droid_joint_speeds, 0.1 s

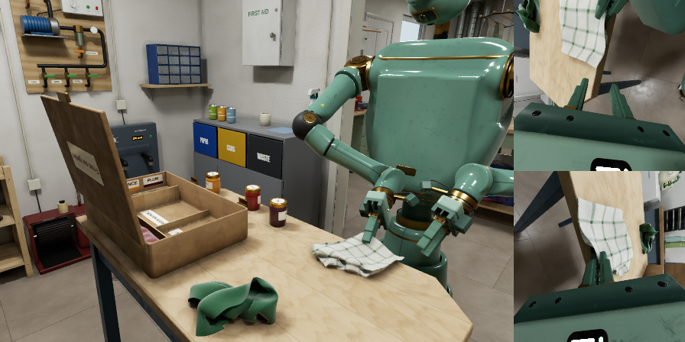R joints 68 6 -125 105 28 -104 67, 399 31 20, 81 20 -55, 56 0 83, 4. L joints 25 52 -73 132 15 -77 12, 359 156 36, 66 -21 -72, -74 0 -67, 40. Torso joints 387. Base. Camera 1127 390 438, -65 -70 -30, -73 68 1

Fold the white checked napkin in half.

[-0.04, -0.02, -0.01, -0.03, -0.02, -0.02, 0.01, 1.00, 0.00, 0.00, 0.00, 0.00, 0.00, 0.00, 0.00, 0.64, 0.000, 0.000, 0.000, 0.00]
